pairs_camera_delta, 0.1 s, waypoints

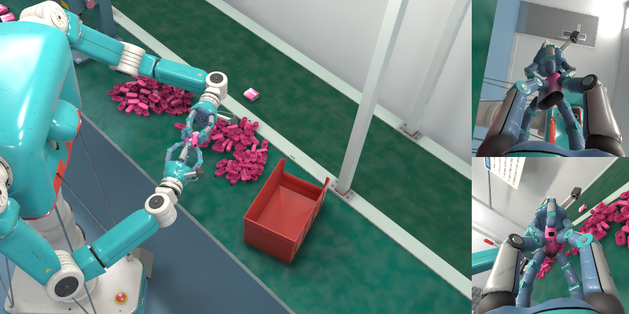R -131 -25 1592, 28 -76 59, -18 56 81, 23, tips 0 -16 121, 21 0 123, 0 21 123, -18 0 123. L -119 -54 1615, -28 75 -60, 80 -16 -58, 33, tips 0 22 122, 12 0 122, 0 -25 121, -13 0 123. Camera 1376, 3 -63 -77

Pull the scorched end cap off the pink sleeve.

R: position x=+1 y=-1 z=+1 rotation rx=+0.0 ry=+0.2 rz=+0.8 grip=+13 thumb thumb_x=+0 thumb_y=-9 thumb_z=+2 index index_x=+6 index_y=+0 index_z=+0 middle middle_x=+0 middle_y=+6 middle_z=+0 ring ring_x=-8 ring_y=+0 ring_z=+0 | L: position x=-1 y=+1 z=-1 rotation rx=+0.0 ry=+0.2 rz=+0.1 grip=-14 thumb thumb_x=+0 thumb_y=-28 thumb_z=-18 index index_x=-35 index_y=+0 index_z=-32 middle middle_x=+0 middle_y=+35 middle_z=-23 ring ring_x=+38 ring_y=+0 ring_z=-34
